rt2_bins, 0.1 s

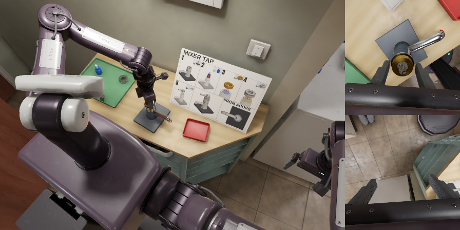R 379 -484 326, 0 0 -100, 0 100 0, 110. L 420 168 147, 0 1 -100, -60 -80 0, 53. Base. Camera 12 -248 1052, 39 28 -88, 55 -84 -2

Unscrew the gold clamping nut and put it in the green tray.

0 128 128 128 128 128 128 0 128 128 128 128 128 90 132 128 128 128
